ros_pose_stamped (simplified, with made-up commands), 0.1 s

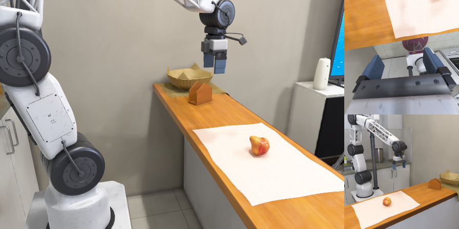R 534 191 275, 0 1 -100, 0 -100 -1, 94. Camera 125 -786 504, 23 90 -37, 97 -25 0
pose: {position: {x: 0.5343, y: 0.1907, z: 0.2748}, orientation: {x: -1.000, y: 0.000, z: 0.002, w: 0.003}}
gripper: {position: 0.0940}

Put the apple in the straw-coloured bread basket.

pose: {position: {x: 0.5589, y: 0.1460, z: 0.2508}, orientation: {x: -1.000, y: 0.000, z: 0.000, w: 0.000}}
